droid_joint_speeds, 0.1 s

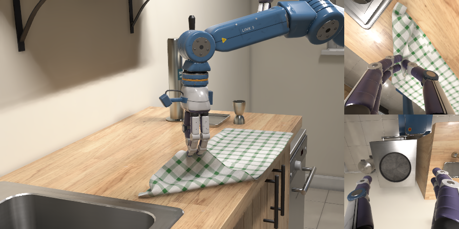R joints 164 1 83 -1 -80 -90, 534 -234 1226, 0 0 -100, 0 100 0, 126, tips 0 -75 146, 12 74 147, -12 74 147. L joints 134 58 41 -37 -74 93, 473 730 1004, 3 5 -100, 68 -73 -1, 0, tips 0 9 146, 12 -6 148, -12 -8 147. Torso joints 729. Camera 76 1709 1340, 40 -88 -23, -91 -41 -4

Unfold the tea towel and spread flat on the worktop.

[-0.01, 0.00, -0.01, 0.00, 0.00, 0.00, 0.00, 0.000, 0.000, 0.000, 0.000, 0.000, 0.000, 0.000, 0.000, 0.000, 0.34, 0.32, -0.03, -0.46, 0.06, -0.17, 1.00, 0.000, 0.000, 0.000, 0.000, 0.000, 0.000, 0.000, 0.000, 0.000, 0.000]
